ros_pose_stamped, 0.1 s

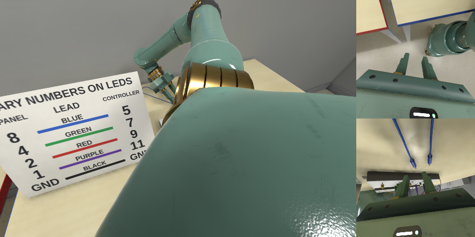R 213 -565 51, -65 28 -71, -39 -92 0, 34. L 390 263 184, 3 -38 -93, -100 -8 0, 34. Base. Head -82 50. Camera 132 -76 494, 9 -64 -77, -99 -14 0
right_pose: {position: {x: 0.2129, y: -0.5649, z: 0.0506}, orientation: {x: -0.906, y: 0.183, z: 0.374, w: 0.078}}
right_gripper: {position: 0.0341}
left_pose: {position: {x: 0.3903, y: 0.2634, z: 0.1842}, orientation: {x: 0.723, y: -0.664, z: 0.141, w: 0.130}}
left_gripper: {position: 0.0341}
base: {forward: 0.0000, left: 0.0000, turn_left: 0.000}
head: {pan: -1.432, tilt: 0.874}

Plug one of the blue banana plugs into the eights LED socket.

right_pose: {position: {x: 0.2143, y: -0.5648, z: 0.0356}, orientation: {x: -0.907, y: 0.175, z: 0.375, w: 0.074}}
left_pose: {position: {x: 0.3902, y: 0.2633, z: 0.1842}, orientation: {x: 0.723, y: -0.664, z: 0.141, w: 0.130}}
base: {forward: 0.0002, left: 0.0000, turn_left: 0.000}
